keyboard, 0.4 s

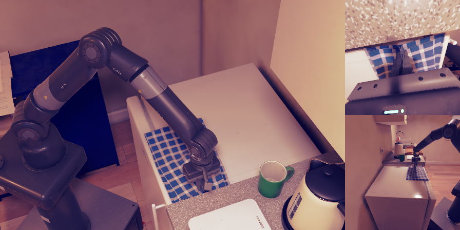R 39 1164 750, -1 100 0, -91 -1 -41, 5. Camera 2038, -3 74 68, 100 5 0

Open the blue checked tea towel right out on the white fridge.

> a1 r46 w6 e2 x5
